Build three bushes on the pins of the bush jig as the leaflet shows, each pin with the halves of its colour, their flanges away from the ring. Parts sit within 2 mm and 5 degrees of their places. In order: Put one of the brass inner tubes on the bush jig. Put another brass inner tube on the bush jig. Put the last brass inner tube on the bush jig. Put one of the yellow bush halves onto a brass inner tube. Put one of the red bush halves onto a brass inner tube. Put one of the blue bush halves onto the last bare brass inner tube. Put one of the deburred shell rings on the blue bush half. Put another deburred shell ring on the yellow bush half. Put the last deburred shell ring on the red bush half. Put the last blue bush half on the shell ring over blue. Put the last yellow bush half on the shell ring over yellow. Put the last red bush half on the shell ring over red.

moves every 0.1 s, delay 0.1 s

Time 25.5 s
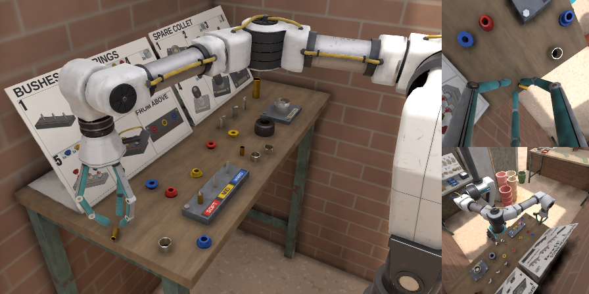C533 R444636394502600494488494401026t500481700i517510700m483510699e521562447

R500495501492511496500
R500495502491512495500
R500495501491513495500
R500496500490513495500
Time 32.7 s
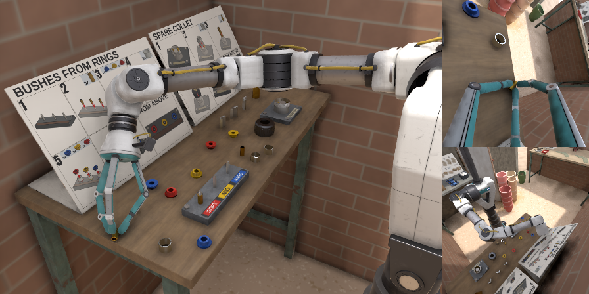C533 R444640390497571430412465468009t500487698i508505698m491505698e534585469

Rt500503500i498499500m502498500
R500501498t500502500i499499500
Rt500501500i500500501m500499500
Ri502501501m499499500
Rt500499500
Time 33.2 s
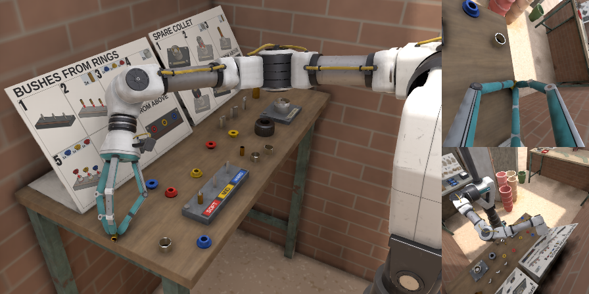C533 R444640390497571430412465468006t500488699i507504698m492505698e534585469

Ri502501500m498500500
hold
hold
R501500499t500502501m500499501
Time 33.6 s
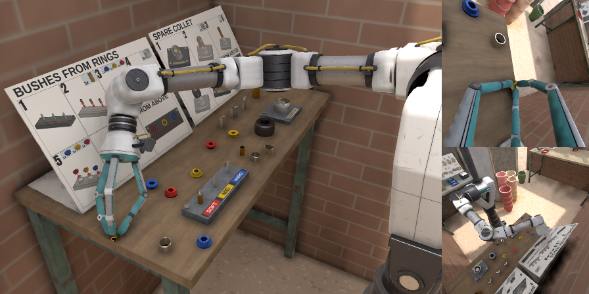C533 R444640389497571430412465468009t500487699i508505699m491506698e534585468

Rm502497501
Rm501497501
Rt500503500m500496501
Rt500504499
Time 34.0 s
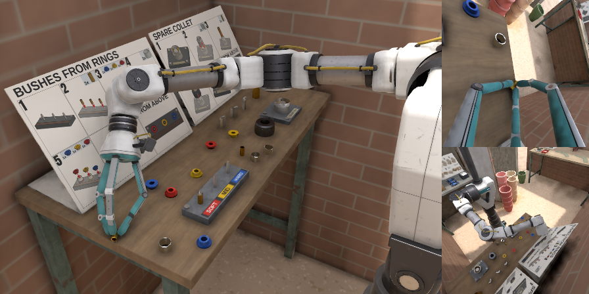C533 R444640390497571430412465468009t500488700i509505699m491506700e534585469

Rt500505498m499495499
hold
hold
hold
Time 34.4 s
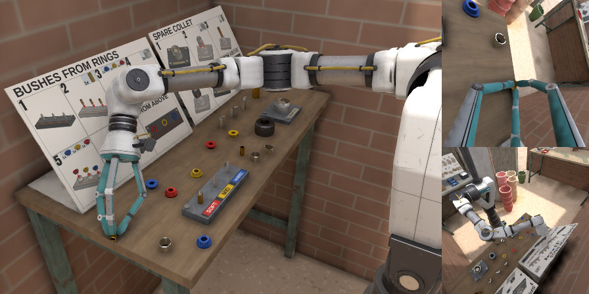C533 R444640390497571430412465468009t500491699i509505699m489507700e534585469

hold
R501499500
R501498501
R501498502
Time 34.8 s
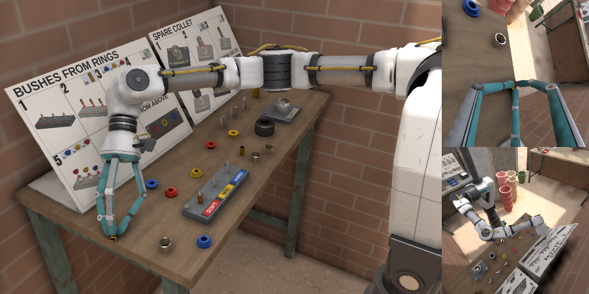C533 R444640390497571430412465468009t500491699i509505699m488507700e534585469

R501497503
R501497505
R503497507
R506497509
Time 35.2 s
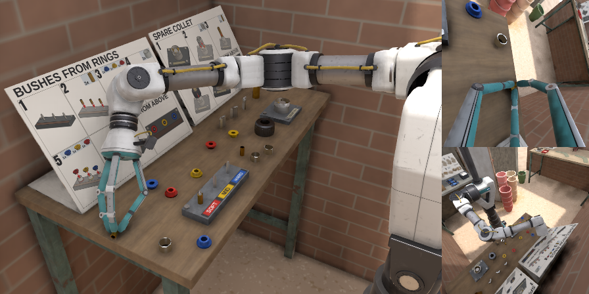C533 R444640391497571430412465468009t500491699i509505699m487505701e534585470

R509497511
R511497512t500497501m505501499
R512498514t500494502m506502499
R512499515t500493502m505502499
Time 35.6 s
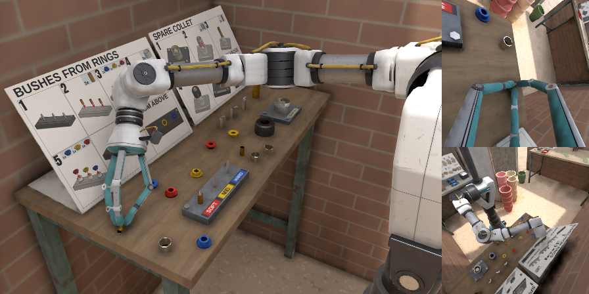C533 R447639395497571430412465468007t500490699i509505699m491505700e537585473

R512499515t500499500m500501500
R511499513t500502499m498500500
R507499508t500503499
R504499503
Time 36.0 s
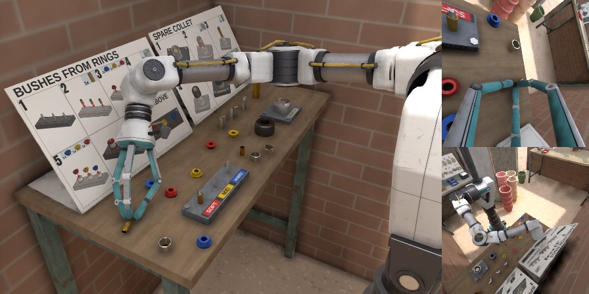C533 R451639400497571430412465468009t500488700i509505699m492506699e541586478

Rt500501500
hold
hold
Rt500496500i505503501m496502500
R500498499t500493500i507504501m493503500
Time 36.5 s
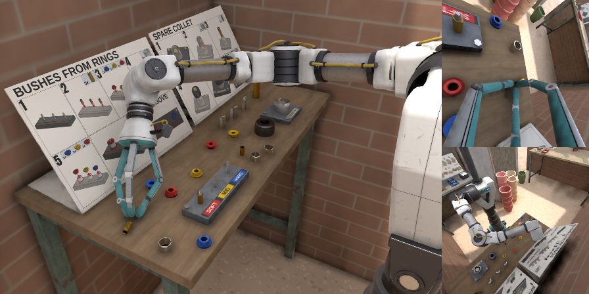C533 R451639401497571430412465468009t500489700i509505699m491506699e542586479

R500496499500501500500
R500494498
R501492497500503500500
R501492495500503500500
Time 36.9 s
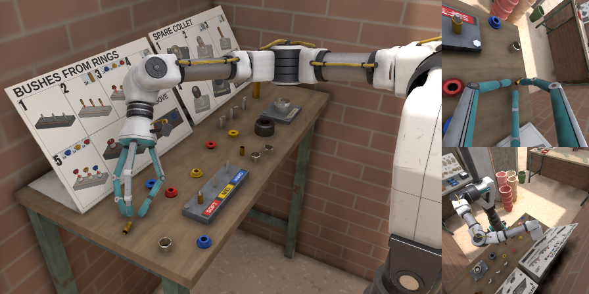C533 R451638401497571430412465469023t500482700i516509700m484509699e542586479

R500493492500504500500
R500495490500505500500
R499497488500506500500
R499498488500506500500
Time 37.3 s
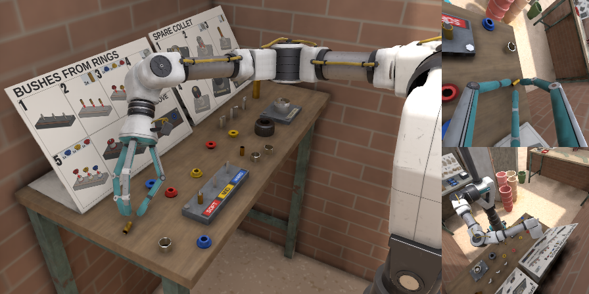C533 R451636399493571430410465473023t500482700i516509700m484509699e543585480

R499499489500506500500
R499500489500506500500
R500500490501505500500
R500500491501505500500
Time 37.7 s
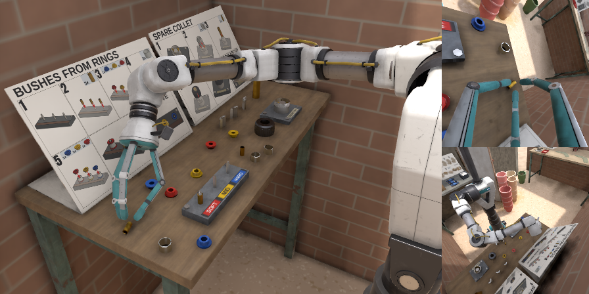C533 R450636396488571430409465479023t500482700i516509700m484509699e544585481

R500500493
R499500495500503500500
hold
hold
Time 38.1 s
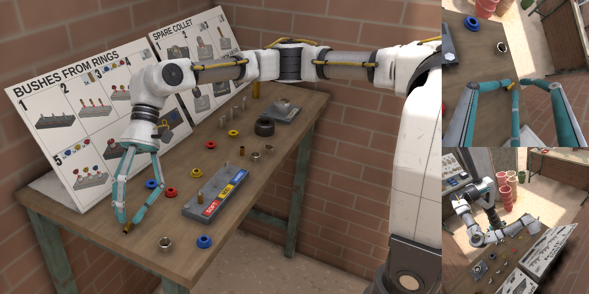C533 R450636394486571431408465483023t500482700i516509700m484509699e544585482

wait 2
R500500499
R500502499
R500503499
R500505498
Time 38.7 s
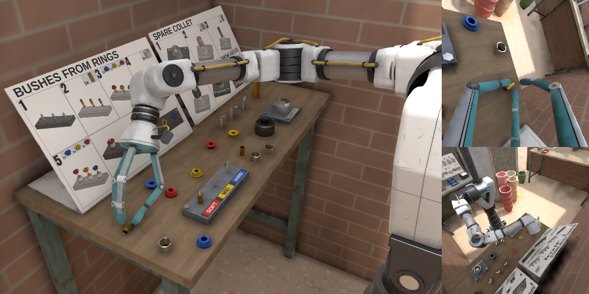C533 R449636394485571431408465483023t500482700i516509700m484509699e544585482

R500505498
R501505498
R501504499
hold
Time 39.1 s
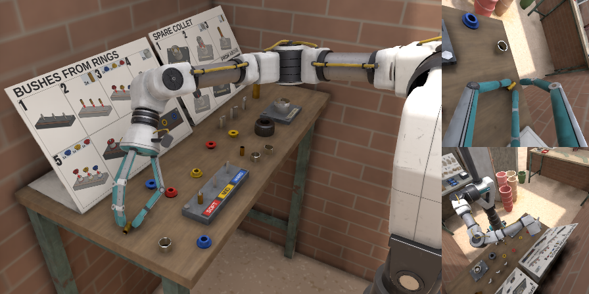C533 R449638394485571431408465483023t500482700i516509700m484509699e544586481

R500501499
hold
R500500498
R500500498
R500501499
R500501499
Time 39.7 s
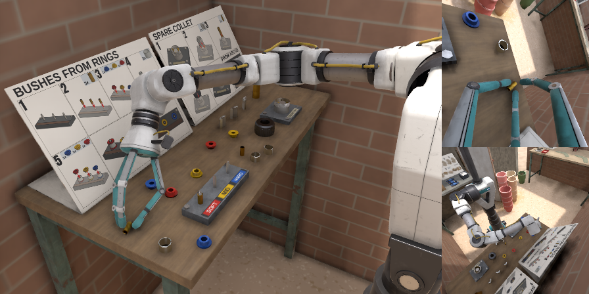C533 R449639394485571431408465483023t500482700i516509700m484509699e544587481

R500501499
hold
R500501498
R500501499
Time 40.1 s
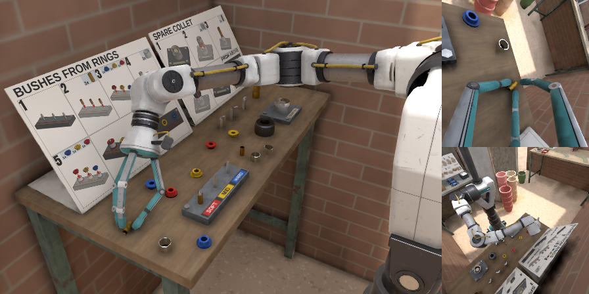C533 R449640394485571431408465483023t500482700i516509700m484509699e544587481

hold
hold
R500501499
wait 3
R500501498
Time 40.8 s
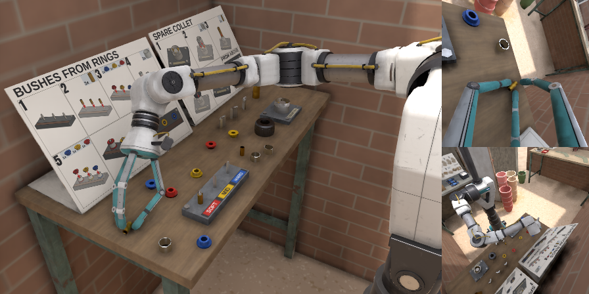C533 R449640394486571431408465483023t500483699i516509700m484509699e544587481

hold
R501502499
hold
hold
R500502499t500498501
hold
Rt500497501
hold
R499503499
hold
R500499499t500496501
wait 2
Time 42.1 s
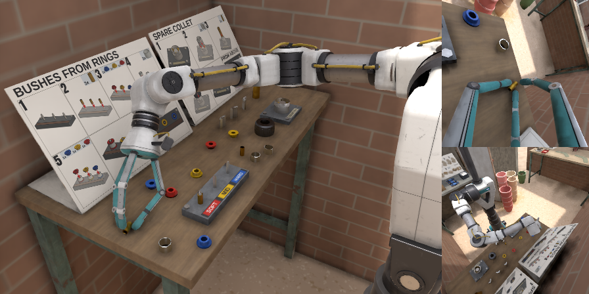C533 R449640394486571431408465483022t500483699i516509700m485509699e544588481

hold
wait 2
Rt500501500m503499501
Rt500502501m502499501
Rm502499501
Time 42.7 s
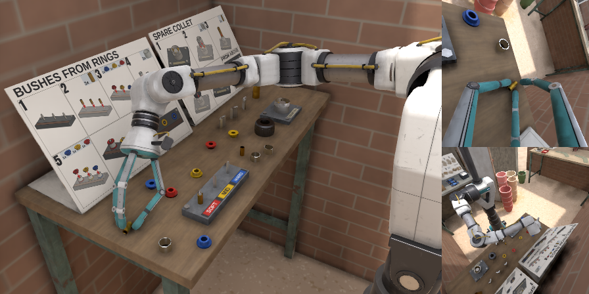C533 R449640394485571431408465483023t500482700i516509700m485509699e544587481

R500500498t500502501m503498500
Rt500503501m504498500
Rt500504500m504498500
Rt500505499m504498499
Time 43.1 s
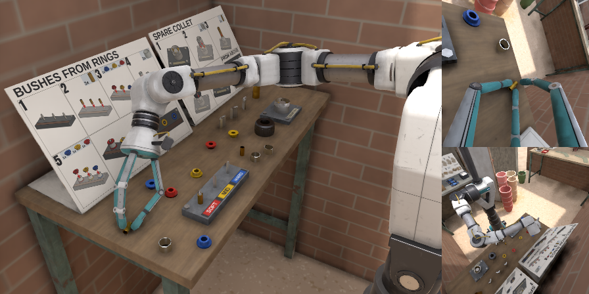C533 R449640394486571431408465483017t500486701i516509700m489507700e544587481

Rt500505498m504496499
Rm505495498
Rt500504498m504494498
Rm504493498
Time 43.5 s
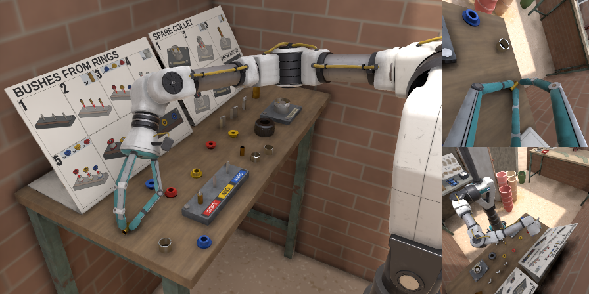C533 R449640394485571431408465483014t500489700i516509700m490507700e544587481

Rt500503499
hold
hold
hold
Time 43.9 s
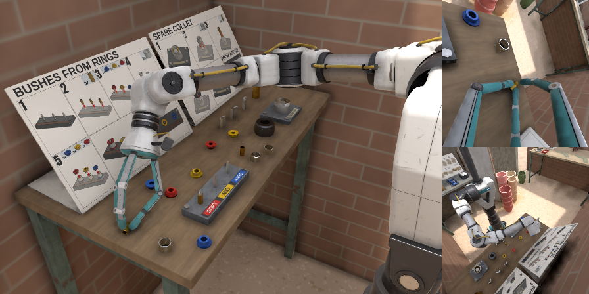C533 R449640394485571431408465483014t500489700i516509700m490506700e544587481

hold
R501500499
hold
R500501499
hold
R500501498
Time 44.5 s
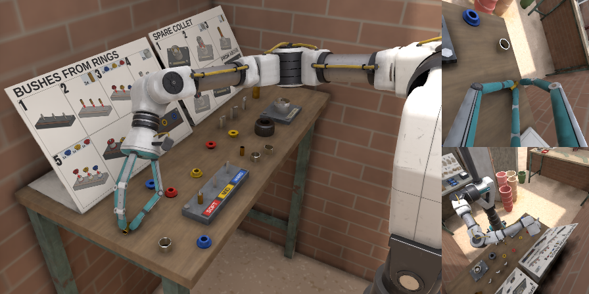C533 R449640394485571431408465483014t500488700i516509700m491506700e544588481

hold
hold
R501501498
hold
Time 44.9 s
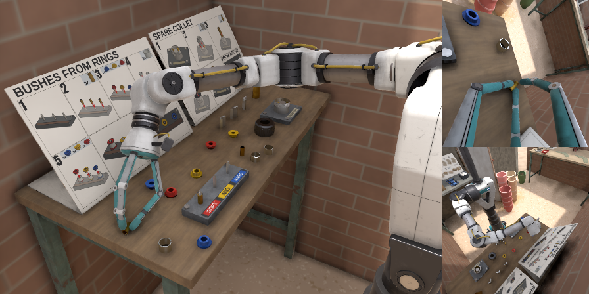C533 R449640394485571431408465483014t500489700i516509700m491506700e544588481

R500502499
hold
hold
Rm503496499
Rm504495498
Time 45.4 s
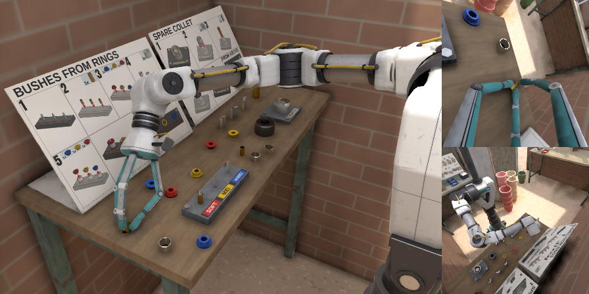C533 R449640394485571431408465483014t500489700i516509700m491506700e544588481

Rm504493498
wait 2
R500500499
R500499498
R500497498
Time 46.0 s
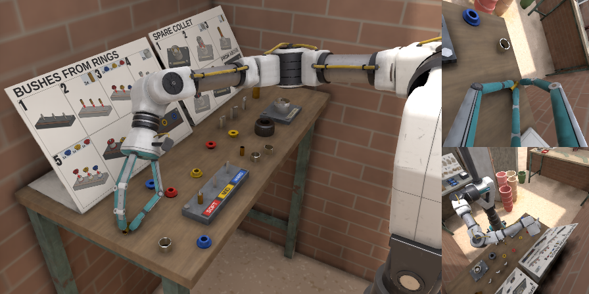C533 R449640394485571431408465483014t500489699i516509700m491507700e544588481

R500495498
R500494499m502497499
R501493499m504496498
R501494499t500503499m505495498
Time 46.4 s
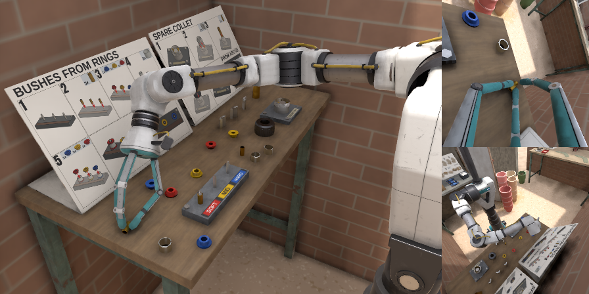C533 R449639394486571431408465483014t500489700i516509700m491506700e544587481

R501495499
Rm504494498
Rm504493498
hold
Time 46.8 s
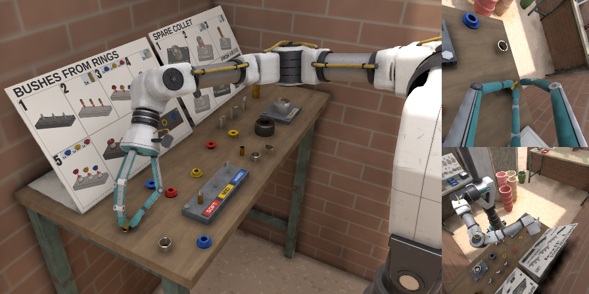C533 R450638394485571431408465483014t500488700i516509700m491506700e544587481

hold
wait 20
R500497499
R501496499
R502493500501498502500
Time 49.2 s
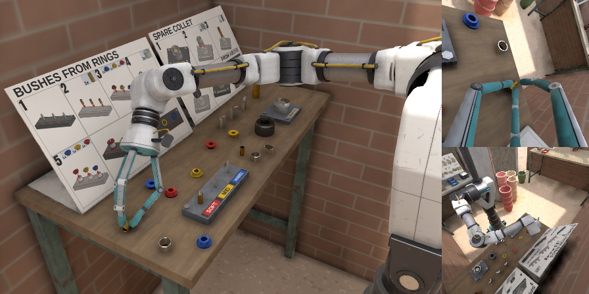C533 R450638394485571431408465483014t500488700i516509700m491505700e544587481

R503491501501496503500
R503488503501494505500
R503487503501493506500
R503485504502490509500
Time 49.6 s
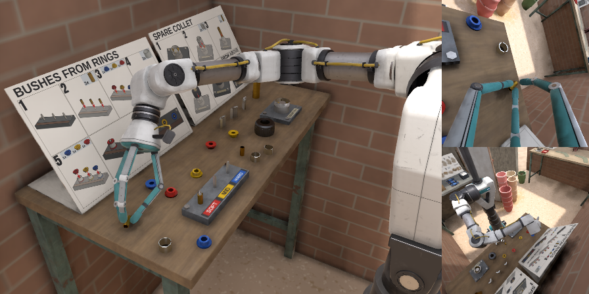C533 R450635394486571431409463480014t500488700i516509700m491505700e545586482

R504484504503488511500
R504483504503486513500
R504483503503484515500
R504482503503482516500
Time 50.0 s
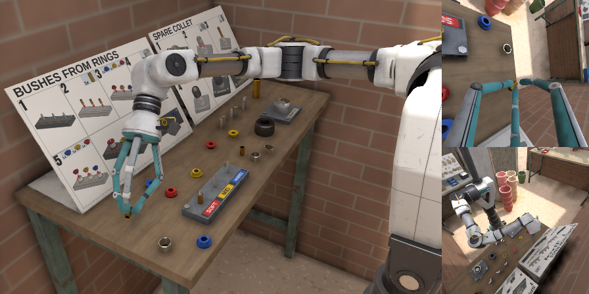C533 R451631396486572432418453468014t500488700i516509700m491505700e545584483

R504482503504482516500e500494502
R504483504504482516500e500493502
R505483505503482516500
R507485505503481516500
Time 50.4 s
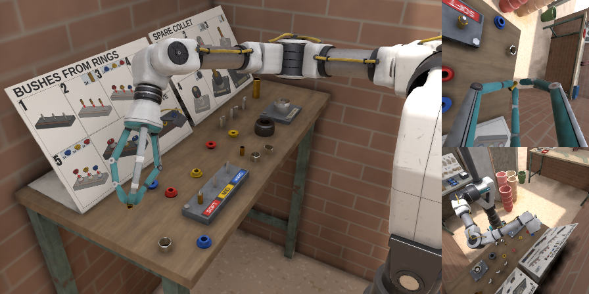C533 R452625398487572432435441451014t500488700i516509700m491505700e546583484

R509487506503481516500
R510489507503482516500
R512491508503482516500
R513494508503482516500
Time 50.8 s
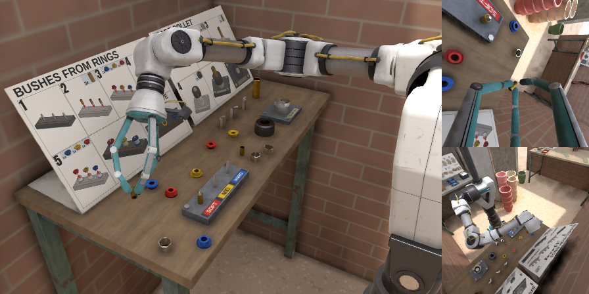C533 R455620400488572431459433437014t500488700i516509700m491505700e547583485

R514495508503481516500
R514498508503481516500
R514499508503481516500e511503509
R514499509503482516500
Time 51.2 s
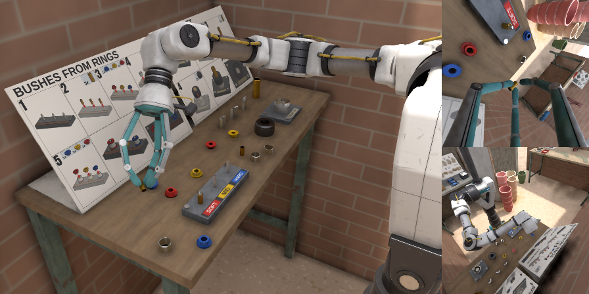C533 R459619403489572432486431429014t500488700i516509700m491505700e551584488

R515499508503482516500
R515499509503482516500
R515500508503481516500
R514500509503481516500
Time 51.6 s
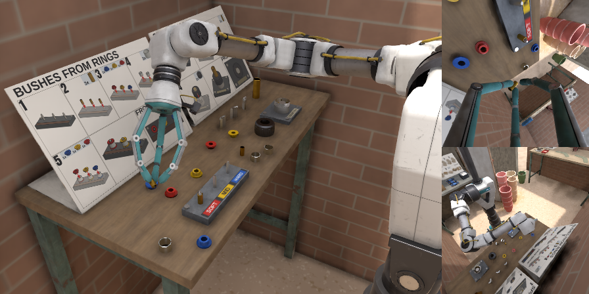C533 R464619406490572432514433427014t500488700i516509700m491505700e554585491

R515500508502481516500
R515500508502481516500
R515500508502481516500
R515499508503481515500
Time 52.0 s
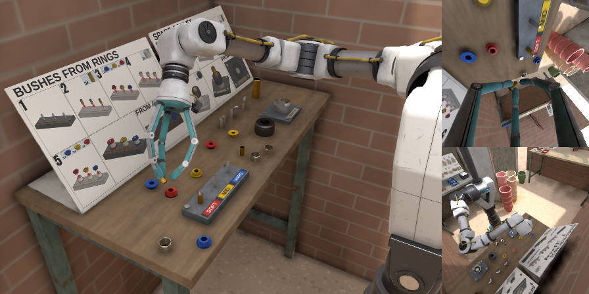C533 R469619409491573432542440431014t500488700i516509700m491505700e558588493

R514499508503482515500
R514498508502482515500
R514499509502481516500e513503507
R514499509502481516500
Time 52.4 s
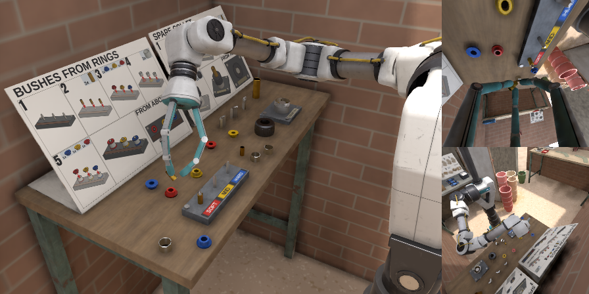C533 R474619412492573432565452441014t500488700i516509700m491505700e562590495

R515500508502481516500
R515499508502481516500
R515499507502481516500
R514498508502481516500
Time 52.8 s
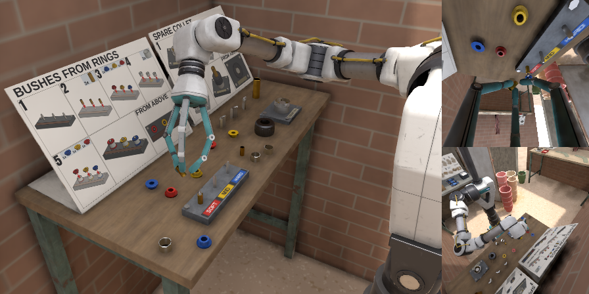C533 R479619415493573432584467456014t500488700i516509700m491505700e566591497

R514499508502481515500
R515499507502481515500
R515500507502481515500
R515500507501481516500
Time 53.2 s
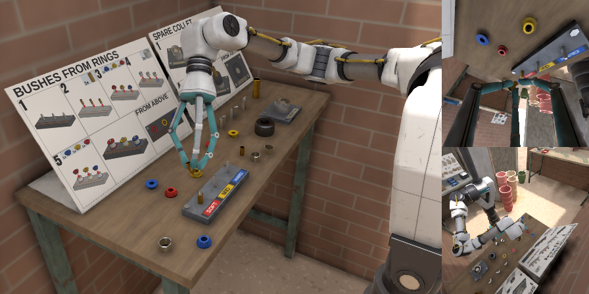C533 R484619418495574433596484475014t500488700i516509700m491505700e570593499

R514500508501481516500
R514501508501481515500
R513503507502481515500e513504505
R512504506502481515500
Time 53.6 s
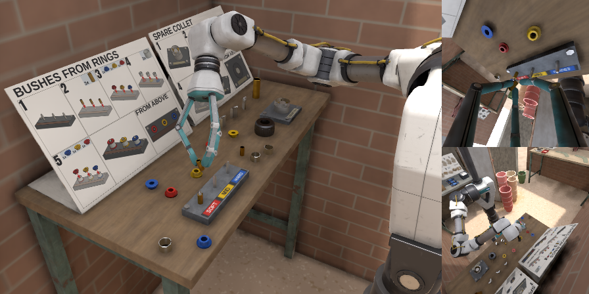C533 R490619421496574433600502497014t500488700i516509700m491505700e574595500

R512506504501481515500
R510506503501483514500
R509507502501484513500
R506505502501487511500
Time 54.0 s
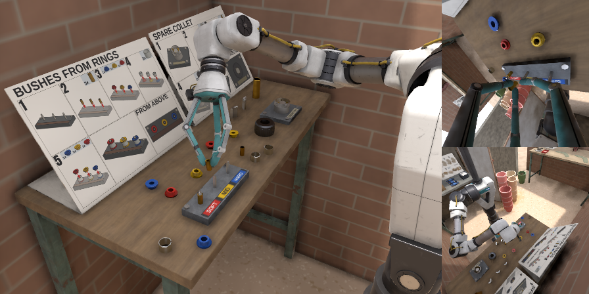C533 R494621424497574433596519518014t500488700i516509700m491505700e577597501

R505505501501489509500
R504503501501491507500
R503502500500493505500
R502501499500496503500
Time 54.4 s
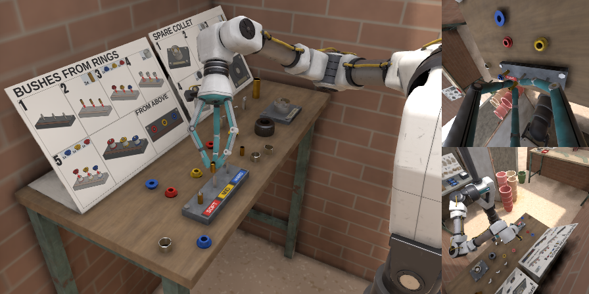C533 R496624425498575434590530531014t500488700i516509700m491505700e579599501

hold
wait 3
R501500499
R502500499
R502501499
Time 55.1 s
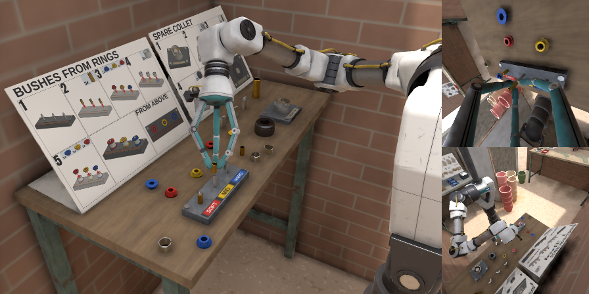C533 R496624425498575434588532534014t500488700i516509700m491505700e579600501

R501502499
R501502499
R501503499
R501502499
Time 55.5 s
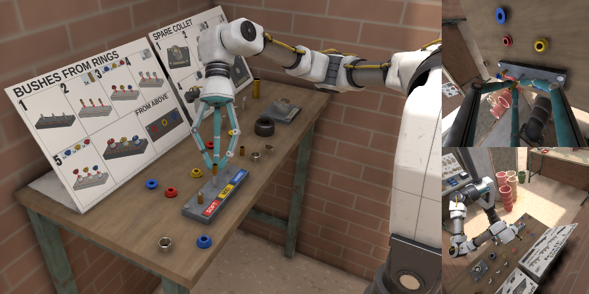C533 R497625425498575434588532534014t500488700i516509700m491505700e580600501

R500502499
R500501499
R500501498
R500501498
